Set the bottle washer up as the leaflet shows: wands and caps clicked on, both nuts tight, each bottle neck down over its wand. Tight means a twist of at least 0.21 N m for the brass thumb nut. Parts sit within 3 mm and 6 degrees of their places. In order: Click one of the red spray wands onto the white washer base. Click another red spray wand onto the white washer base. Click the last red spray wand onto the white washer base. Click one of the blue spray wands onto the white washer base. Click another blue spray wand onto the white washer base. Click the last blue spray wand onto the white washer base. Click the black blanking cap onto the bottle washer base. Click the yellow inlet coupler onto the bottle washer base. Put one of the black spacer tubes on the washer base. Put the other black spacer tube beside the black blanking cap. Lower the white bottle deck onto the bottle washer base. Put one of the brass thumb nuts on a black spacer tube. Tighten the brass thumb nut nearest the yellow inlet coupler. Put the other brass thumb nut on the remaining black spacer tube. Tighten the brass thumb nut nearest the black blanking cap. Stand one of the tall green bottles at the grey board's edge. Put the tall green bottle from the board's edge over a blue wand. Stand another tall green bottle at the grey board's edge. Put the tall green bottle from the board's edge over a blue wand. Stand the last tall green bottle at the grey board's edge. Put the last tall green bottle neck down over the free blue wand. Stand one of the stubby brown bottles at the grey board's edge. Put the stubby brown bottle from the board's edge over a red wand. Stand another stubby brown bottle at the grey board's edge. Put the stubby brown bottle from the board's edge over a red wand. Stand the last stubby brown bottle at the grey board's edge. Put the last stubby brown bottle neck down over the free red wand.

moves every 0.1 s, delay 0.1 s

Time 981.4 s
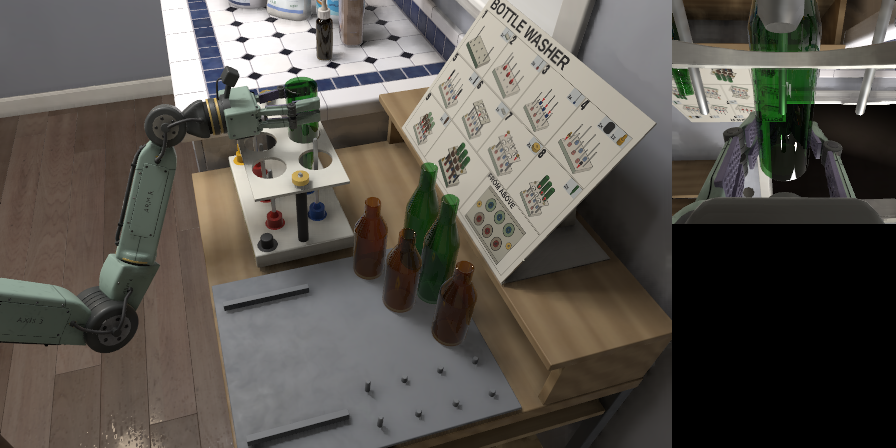C545 R491633466595498530470500595056e402701395

hold
R500500500500500500500
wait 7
R500500500500500500515
R500500500500500500510
hold
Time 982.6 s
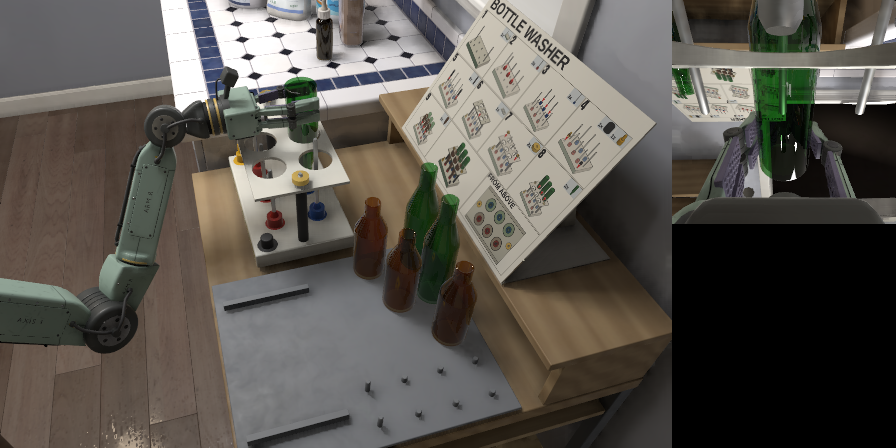C545 R491633466595498530470500595057e402701395

hold
hold
hold
R500498500
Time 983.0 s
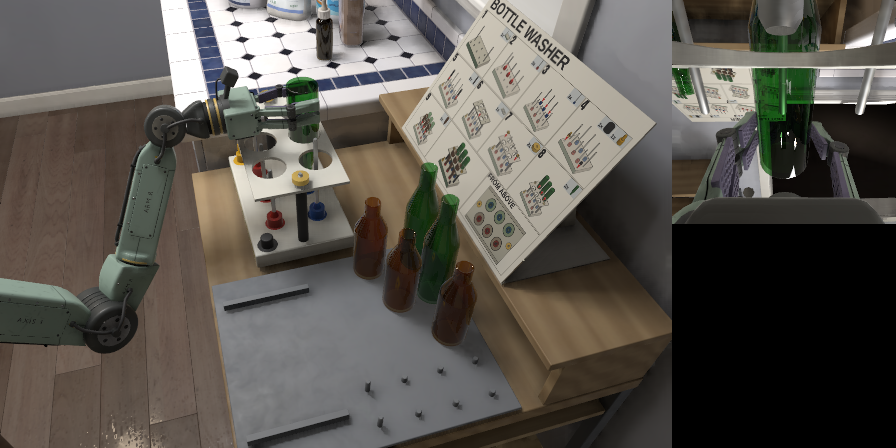C545 R491633466595498530470500595066e402701395

R500489499500500501500
R499480498501500502500
R498471495505500503500
R497468490512500506500
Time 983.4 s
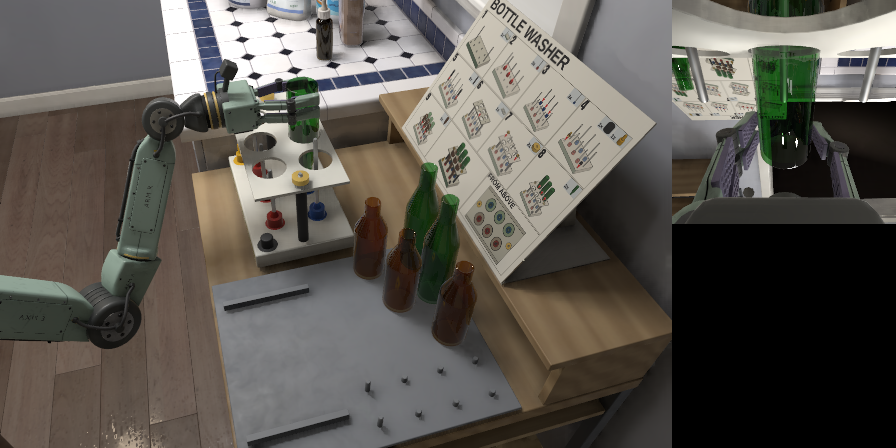C545 R491627465595499530470498595066e405697398

R497472482521501511500
R497481475529502515500
R497488473534502516500
R499493472536503517500e496495513
